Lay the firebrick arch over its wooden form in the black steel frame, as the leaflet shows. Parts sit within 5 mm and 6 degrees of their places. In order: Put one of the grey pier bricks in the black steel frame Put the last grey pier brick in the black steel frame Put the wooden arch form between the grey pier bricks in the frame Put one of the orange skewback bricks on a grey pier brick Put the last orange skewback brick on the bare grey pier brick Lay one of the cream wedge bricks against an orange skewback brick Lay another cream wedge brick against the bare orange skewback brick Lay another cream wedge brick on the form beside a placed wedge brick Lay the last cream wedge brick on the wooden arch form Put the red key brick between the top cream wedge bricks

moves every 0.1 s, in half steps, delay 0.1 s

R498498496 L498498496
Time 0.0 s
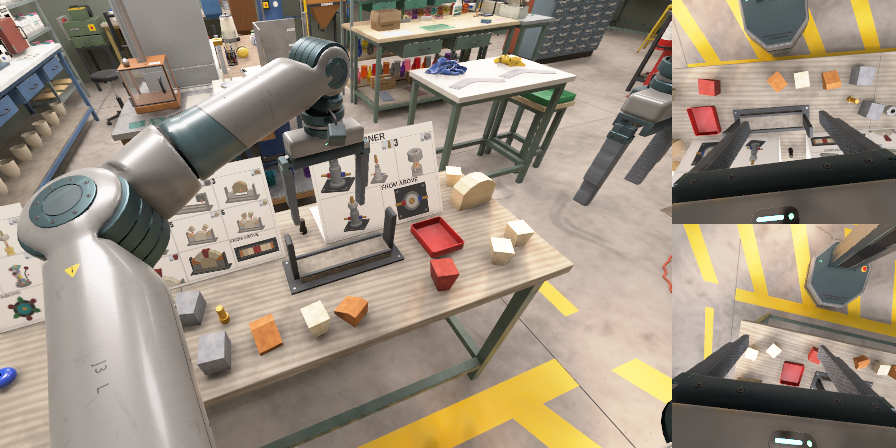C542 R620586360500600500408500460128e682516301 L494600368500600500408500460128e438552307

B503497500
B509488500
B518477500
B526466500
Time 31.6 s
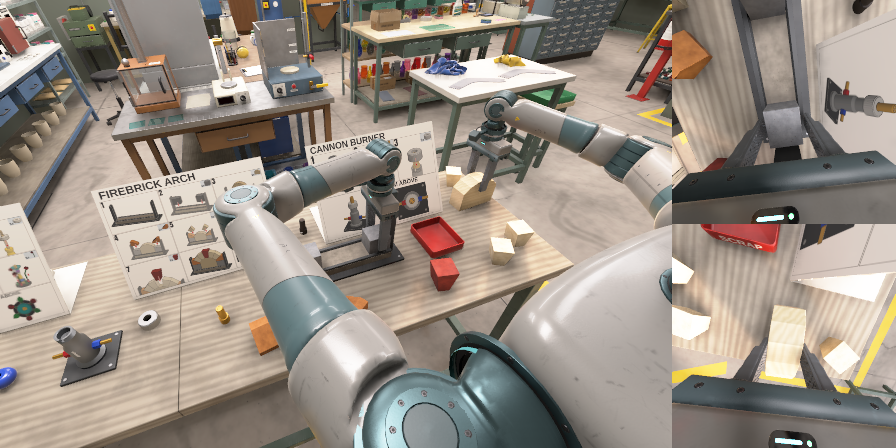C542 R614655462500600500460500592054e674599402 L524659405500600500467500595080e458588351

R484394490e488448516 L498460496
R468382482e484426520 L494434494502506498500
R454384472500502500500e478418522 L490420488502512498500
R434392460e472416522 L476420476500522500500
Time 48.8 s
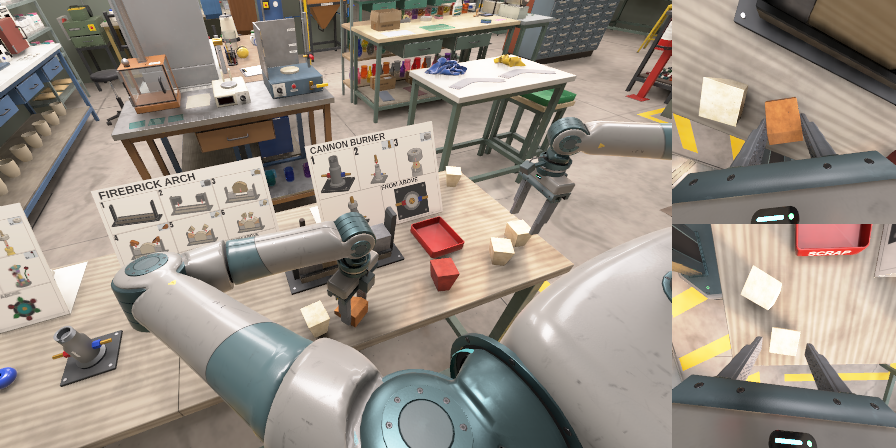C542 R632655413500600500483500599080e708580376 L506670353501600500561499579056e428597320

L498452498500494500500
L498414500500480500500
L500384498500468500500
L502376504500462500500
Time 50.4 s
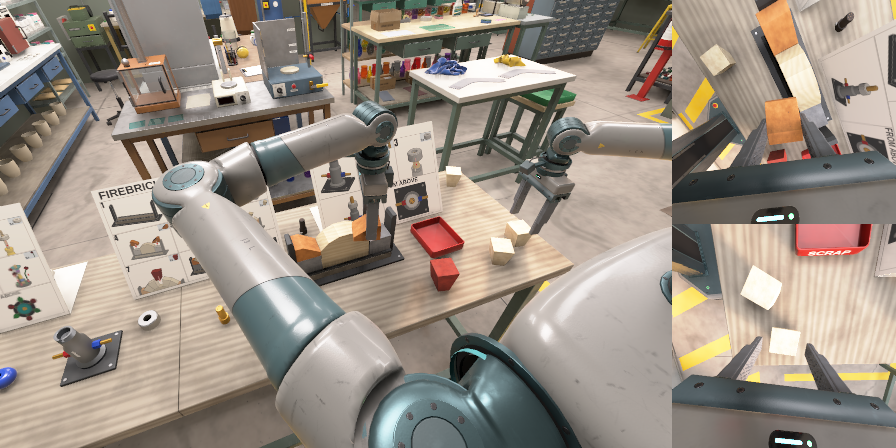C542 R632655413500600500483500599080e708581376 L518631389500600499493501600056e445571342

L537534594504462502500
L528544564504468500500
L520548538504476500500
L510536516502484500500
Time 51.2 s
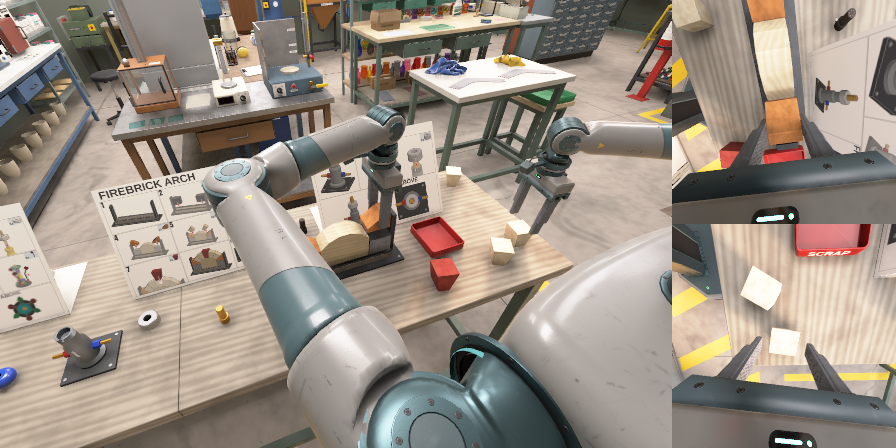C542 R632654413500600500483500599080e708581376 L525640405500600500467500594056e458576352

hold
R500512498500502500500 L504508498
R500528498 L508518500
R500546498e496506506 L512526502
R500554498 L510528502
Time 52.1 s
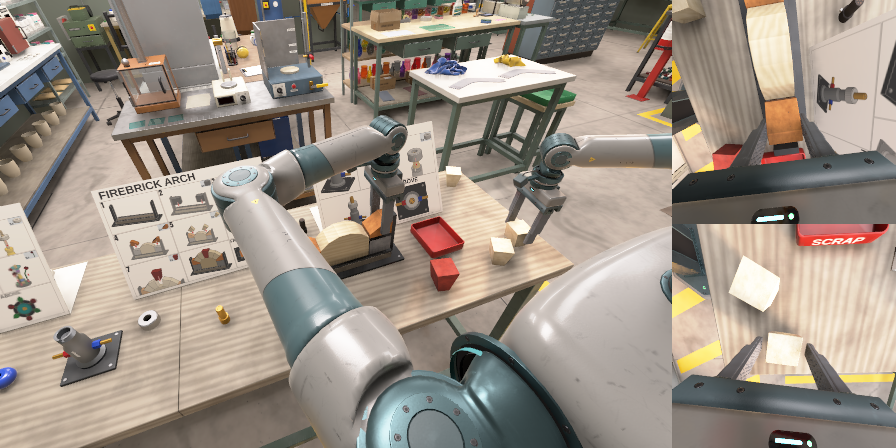C542 R632665414500600500484500599080e708582377 L526647406500600500467500594056e460580353

R500504498
L500504498
hold
R500500498500500500460
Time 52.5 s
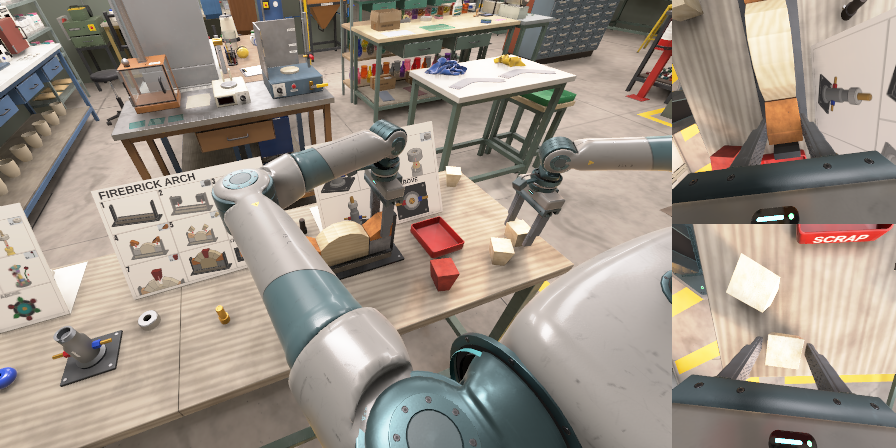C542 R632667413500600500484500599080e708583377 L526648406500600500467500594056e460581353

R498500498500500500460
R498500498500500500460
R498498498500500500460
R498498498500500500490
R498498498500500500490
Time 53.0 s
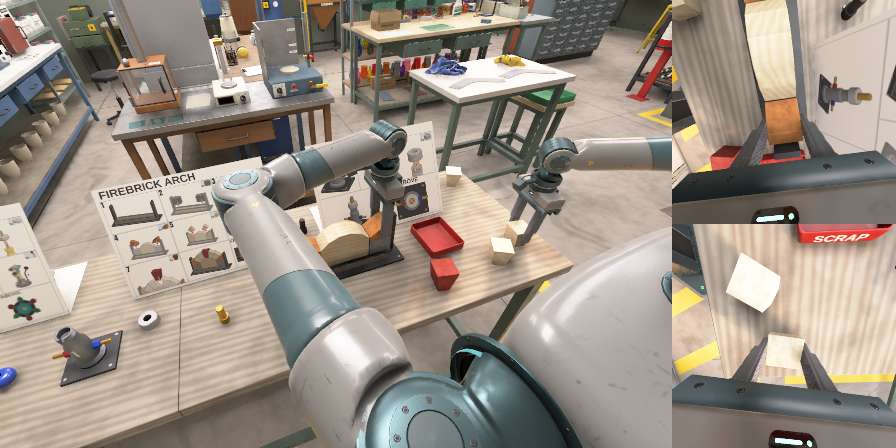C542 R632667413500600500484500599056e707583377 L526648406500600501467500594056e460581353

R498498498500500500490
hold
hold
hold
hold
L500496498500500500500
hold
hold
R500498498
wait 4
R500476498 L500500498500500500524
R498452500 L500498498
R484424502 L500480498
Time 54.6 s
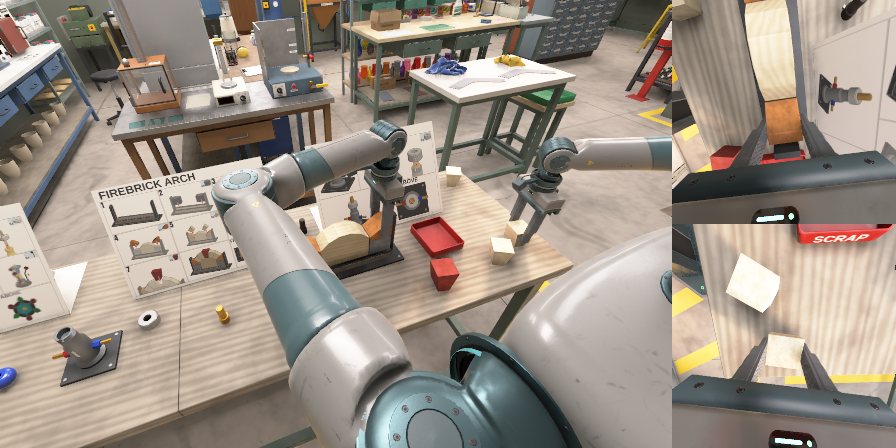C542 R632667413500600500484500599056e708583377 L526648406500600500467500594061e460581353

R466408502 L498458496
R434406508 L496434496
R406412509 L494424490
R380424513498498506500 L480432472
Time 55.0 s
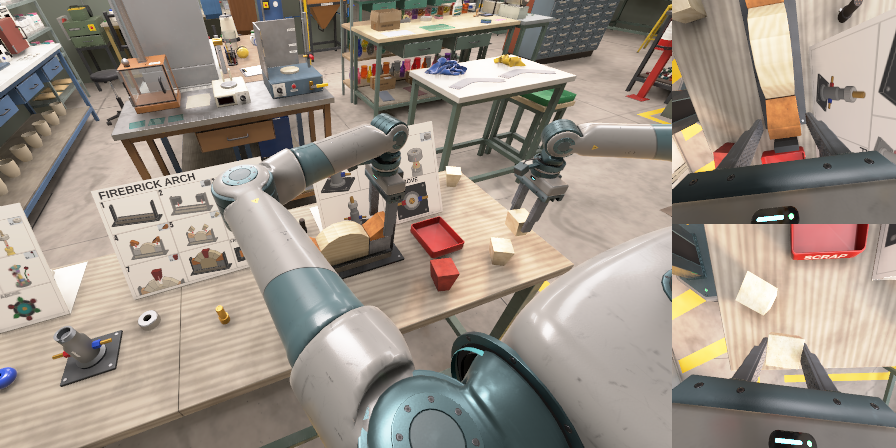C542 R626652415499600500484500599056e703580383 L527642406500600500467500594080e459577353

R364432515496496514500e415486579 L462446448
R356440513494494522500e419486569 L443466418
R350444511494494528500e424486561 L427476397500496500500
R348446507494494532500 L417486383
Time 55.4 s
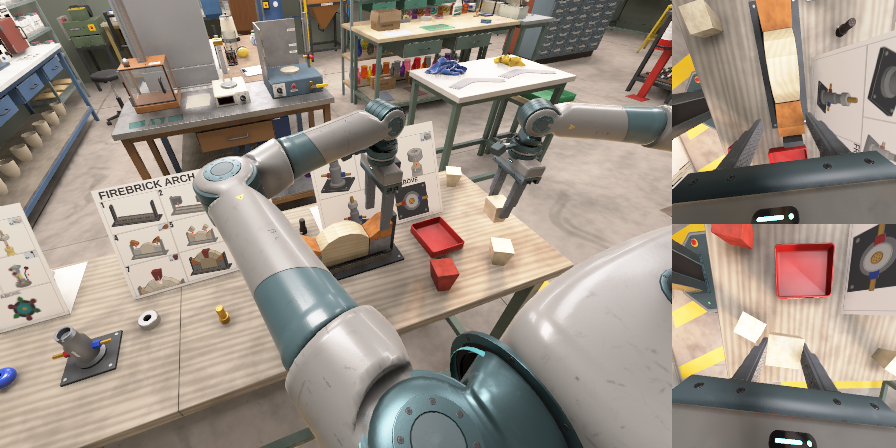C542 R608644417494600498482501598056e693579392 L522634400500600501467499594080e454574349

R348448503494494532500 L413492379498494500500e401498411
R348448497494494532500 L411500377498494500500e403498403
R348450491494494532500 L411504379498494500500e409504399
R348450483494494532500 L411510377498494500500e409510389
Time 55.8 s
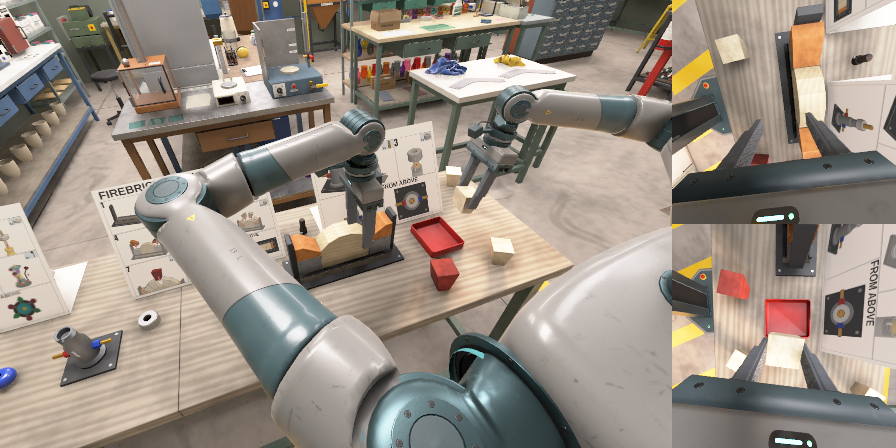C542 R581635418476597493478502598056e678577402 L507633380500600501464499593080e434573331

R350448477494494532500 L413514377498494500500
R350448467492494532500 L417522381498494500500
R352448461492492532500 L421530387498494500500
R352454457492492532500 L431542399496494500500
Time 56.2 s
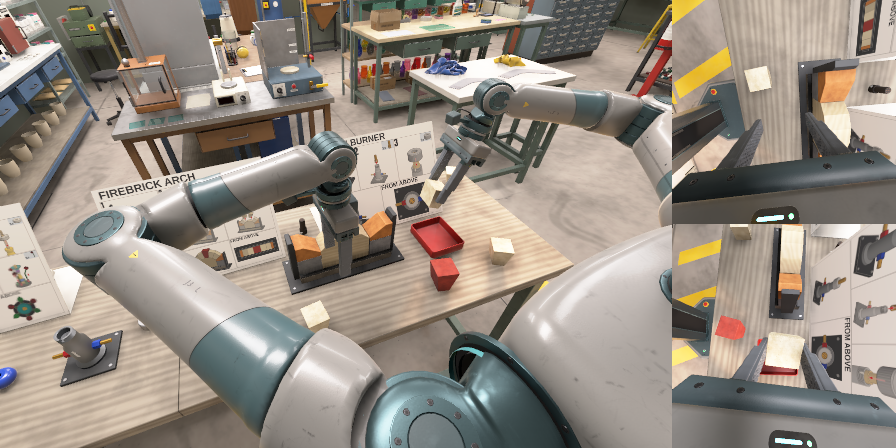C542 R557627415460591488475502597056e665578408 L493635361500600502461499592080e421575312

R352464457492494532500 L441554412
R360484459494494530500 L457566432498496500500
R374506461494494528500 L470572452498496500500
R398534467494494526500e448558510 L482572472
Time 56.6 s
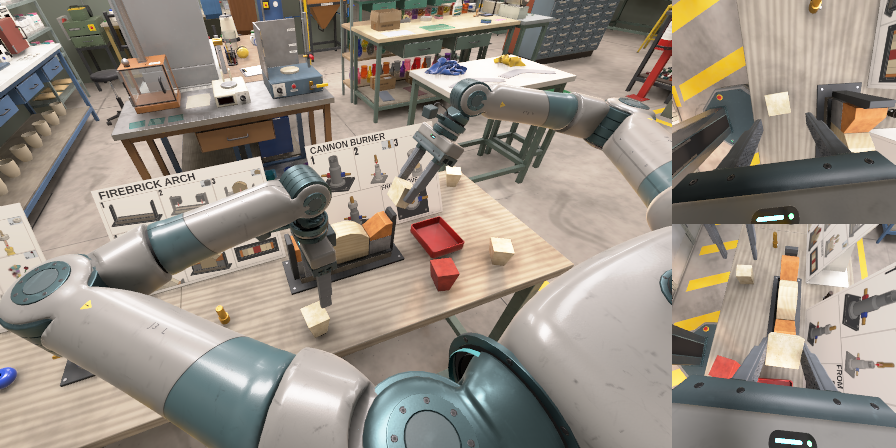C542 R534622408447583482470501596056e652583413 L484644348500600501458500591080e414581298

R422558473494496526500e466566502 L492564486
R446570482496496522500 L498544494
R466564486496498518500
R482544492498498512500
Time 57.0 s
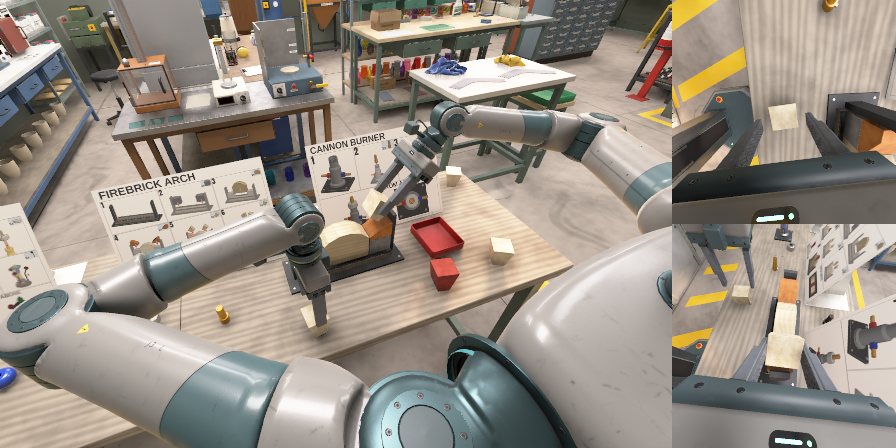C542 R522630405438576478468501595056e648590413 L482653346500600500457500590080e414586296

hold
hold
R502500498
hold
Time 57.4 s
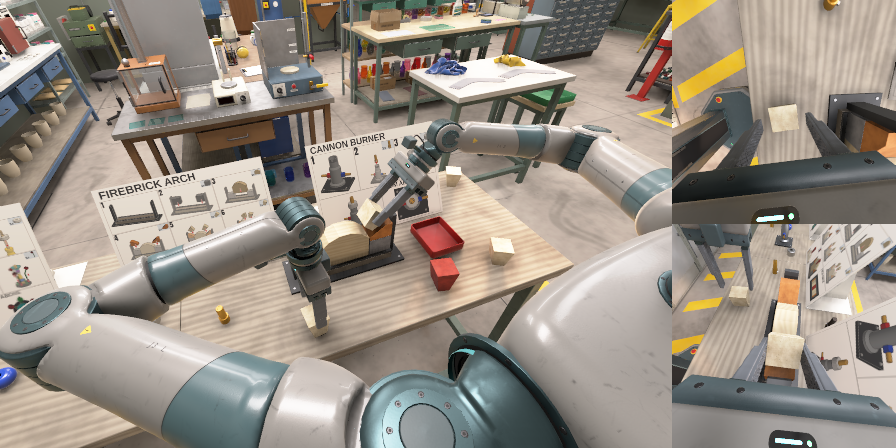C542 R519635404435572477467500594056e648596412 L482654346500600500457500590080e414587296

hold
hold
hold
R504498498 L504498500
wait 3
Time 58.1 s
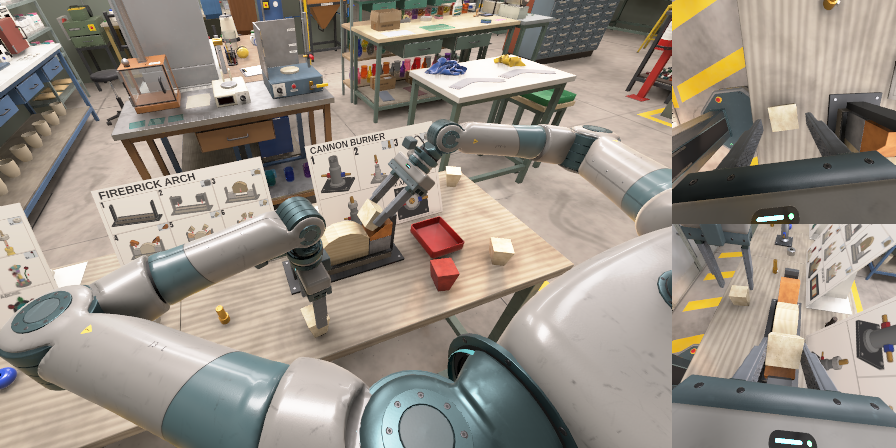C542 R520636404435572477467500594056e648596412 L482654346500600500457500590080e414587296

hold
R500506498 L502514496
R498516496 L502530496
R496522496500500502500 L502548496
R494522494 L502556498502500500500e504524500
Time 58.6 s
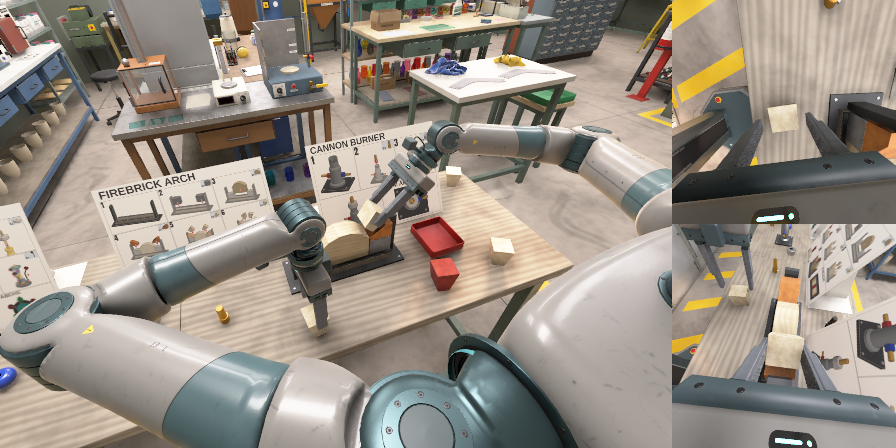C542 R519637404435572477467500594056e648597412 L483657346500600500457500590080e414589296

R494520494 L500554500e504526498
R496514494 L500544498
R498508496 L502530498
hold
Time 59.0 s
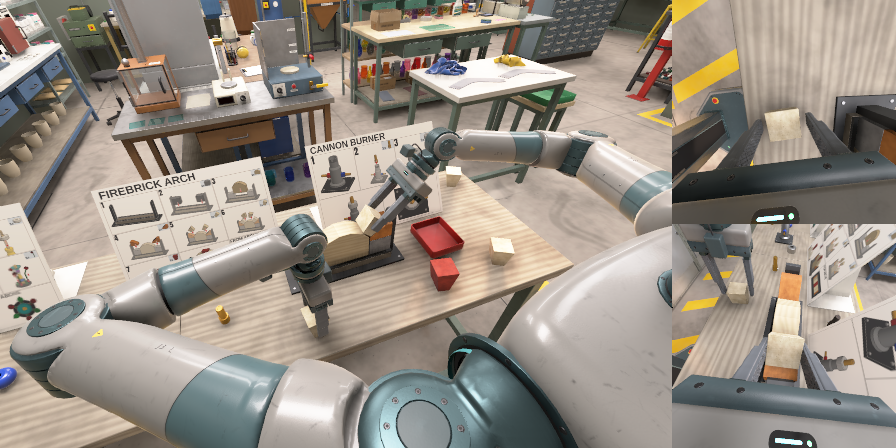C542 R518641403434572477467500594056e647599412 L483665346500600500457500590080e415592295

L502506498
hold
hold
L502498498500498500460
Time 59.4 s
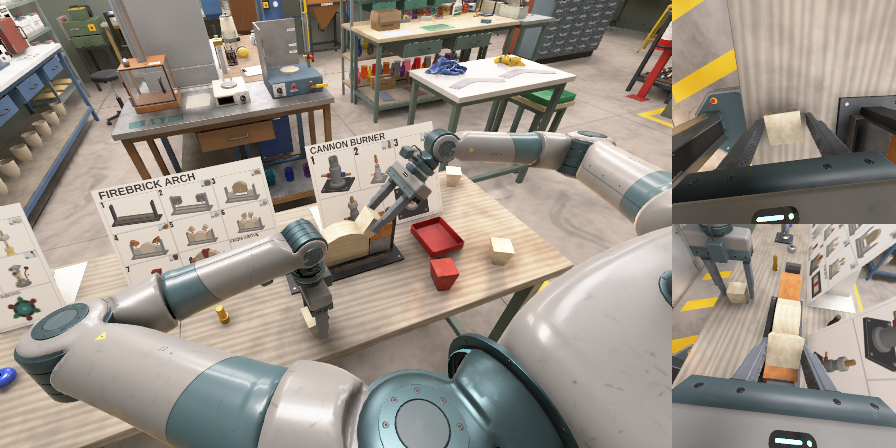C542 R518641403434572477467500594056e647599412 L483667346500600501457499590080e415593295

L502498498500500500460
L502498500500500500460
L502500500500500500490
L502498500500500500490
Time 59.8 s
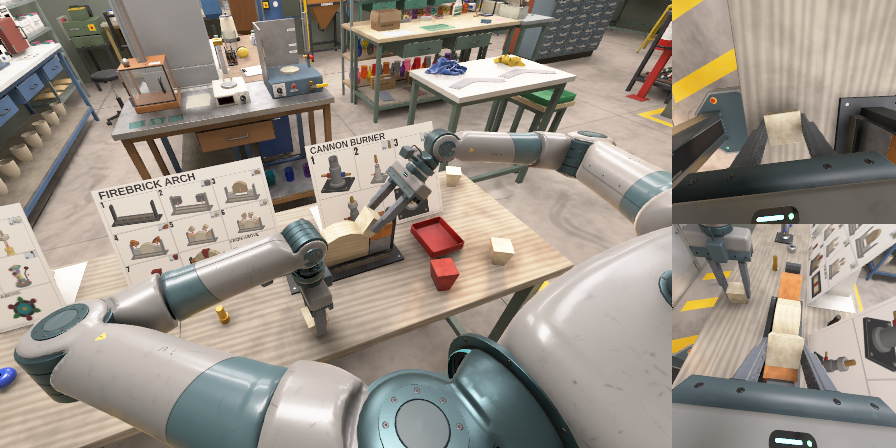C542 R518641403434572477467500594056e647599412 L483667346500600501457499590056e415593295

L502500500500500500490
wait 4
R502498498
hold
hold
hold
R502498498500500500524 L502476500
R504496500 L502452500
R516484502 L506412506504502490500
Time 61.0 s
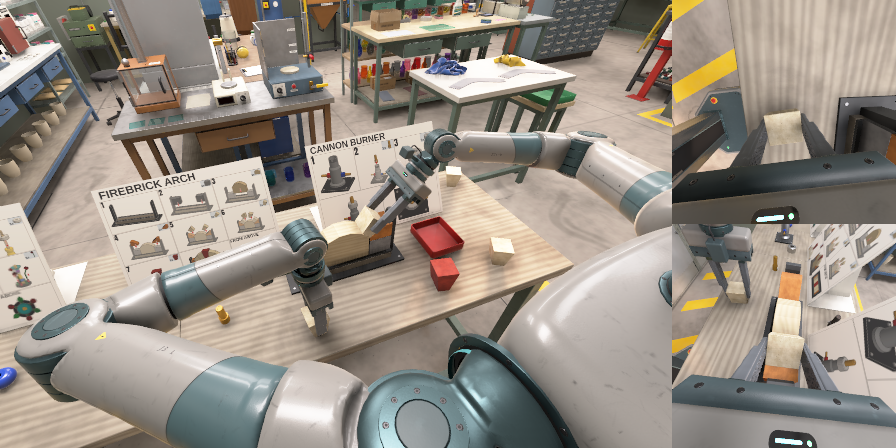C542 R518641403434572477467500594080e647599412 L483665346500600501457500590056e415592295

R530466506 L512384512508502478500
R546446510500502498500 L518374524512504470500
R556434516500504496500 L524380538514504466500
R564426522500508494500 L528400554514506466500
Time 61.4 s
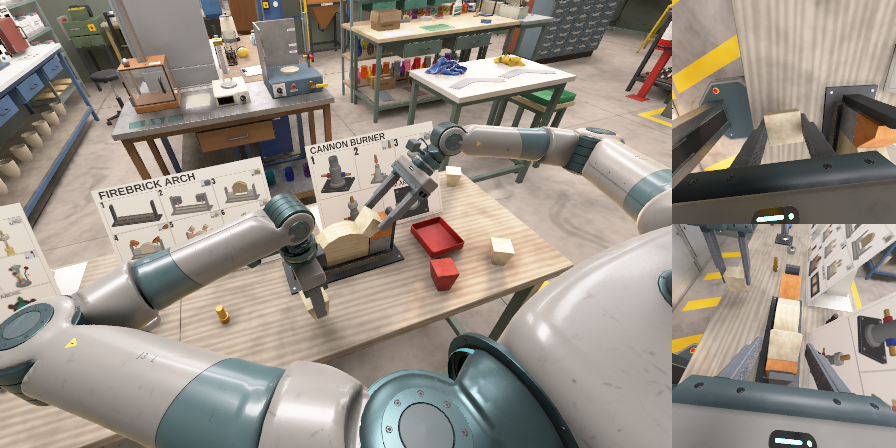C542 R523636404434572478468500595080e650597411 L484649349511599505458500591056e413586291

R574428529500510492500 L529420568514506468500
R592440539502512490500 L527436588514504466500
R610456547502514488500 L523446604516504464500e506504520
R624480555500516488500 L505450614516504462500
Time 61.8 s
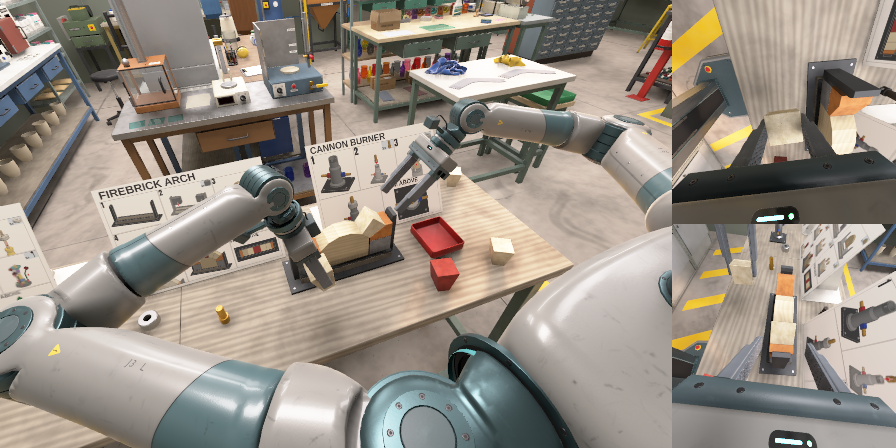C542 R535625410436575482473501596080e659589410 L488637360530595511461501592056e412583290

R632500559500516486500e590476463 L485452614518506462500
R634518563500516486500 L463458610518504462500
R634528563500516486500 L449466604518504464500
R630538565500516486500 L449490586516502468500
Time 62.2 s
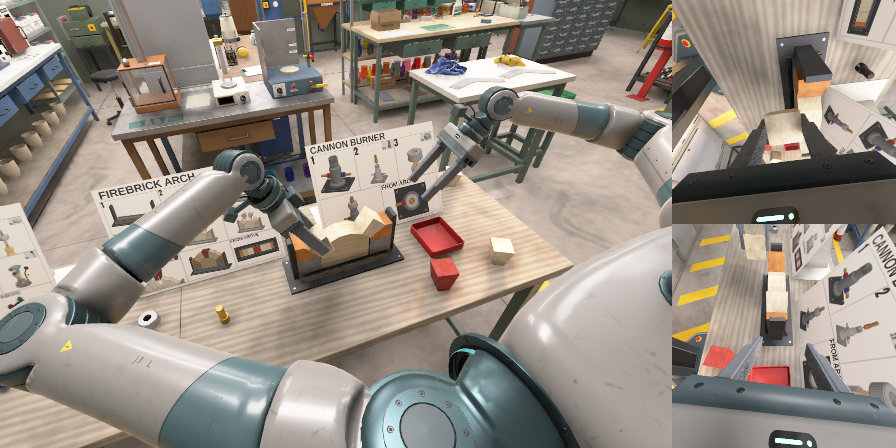C542 R555625419440579488482502598080e674585404 L486630378549585517465501594056e413585292

R627540571500518486500 L462514566514502472500
R621542579502518486500 L482536542510502476500
R615540587502518486500 L498544524508502480500
R607542597502516486500e522498484 L504534512
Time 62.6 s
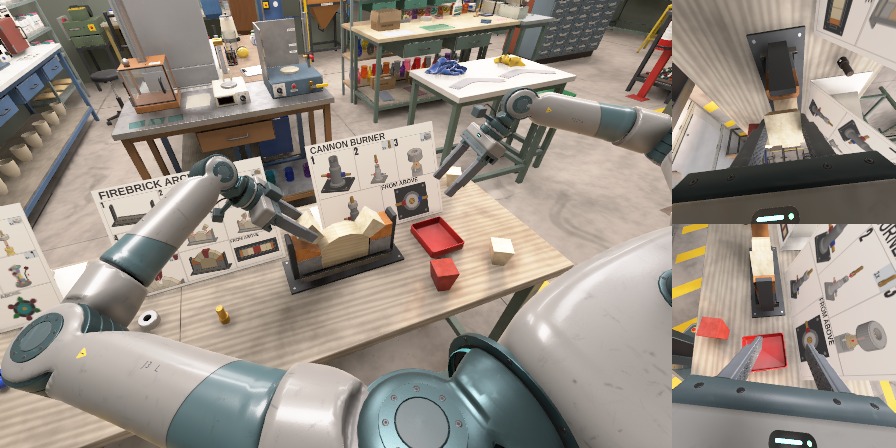C542 R575632431445583493492503600080e686585397 L480632389562575522466500594056e414592293

R599542605502516484500 L504518504504500494500
R589540615502518484500 L502506500
R579538621502518484500
R569538627502518486500
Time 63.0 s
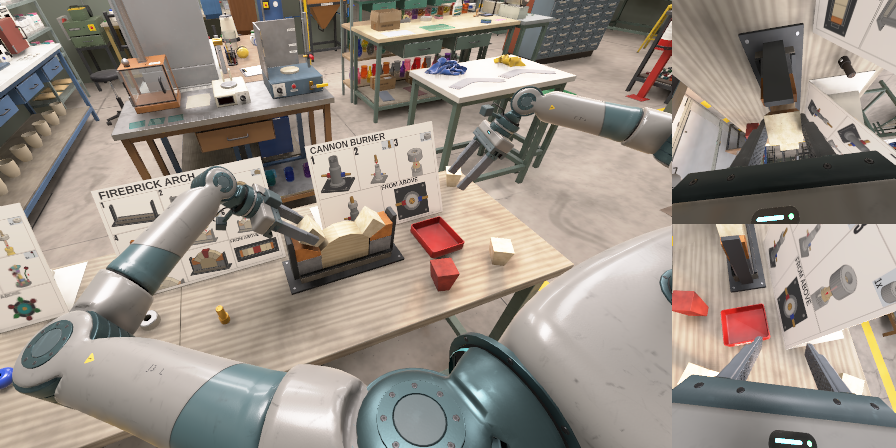C542 R592639451452588499502503600080e688585395 L481636390565572523467500594056e414596293

R563538630502518486500
R559538632502518486500
R557538632502518484500 L500496496500500498500
R555538628502516484500
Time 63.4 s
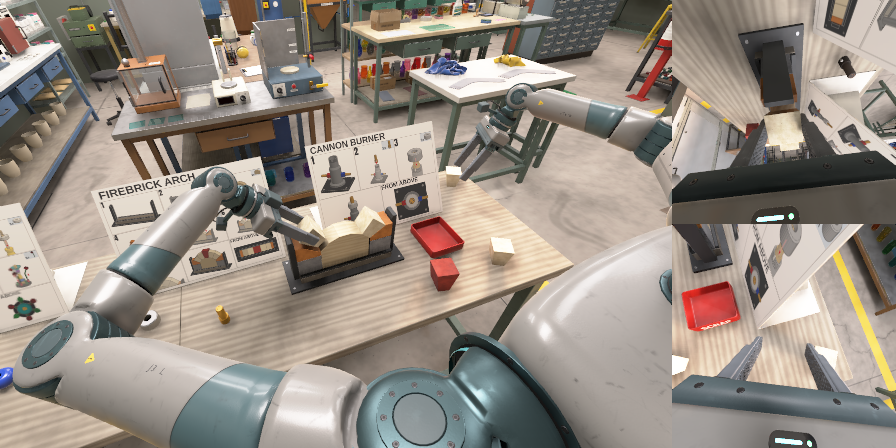C542 R601645469458591502510502599080e682587399 L481636390565572523467500594056e414596292

R551536620502516486500
R537534594504514488500
R526528566
R512518536504506494500
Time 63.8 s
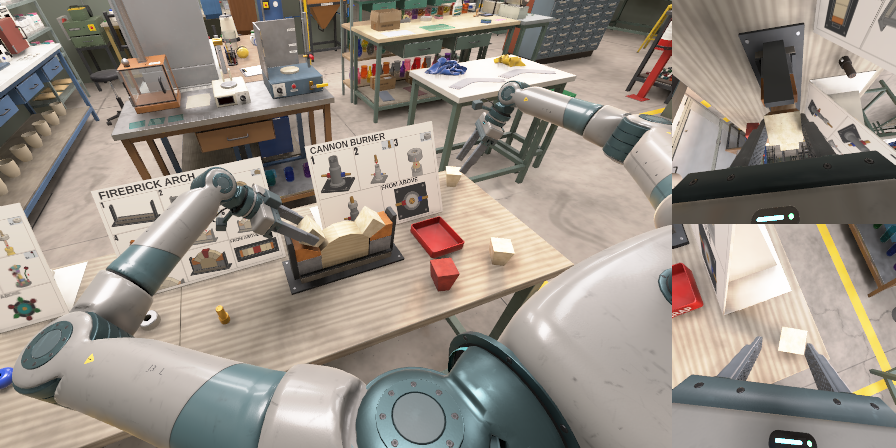C542 R608651488464593505518502598080e670588406 L481636390565572523466500594056e414596292

hold
R500502504
hold
hold
